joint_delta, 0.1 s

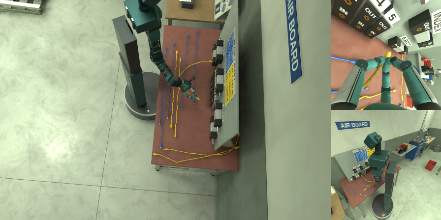R joints 87 4 99 46 -86 20, 234 -458 165, 40 -78 -49, -65 -61 44, 1, tips 0 -11 153, 4 2 152, -9 5 153. Torso joints 805. Base. Camera -346 -1001 2122, 15 26 -95, 90 -43 3

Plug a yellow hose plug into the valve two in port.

R486501483520453435499t500506497i494496496m509494495
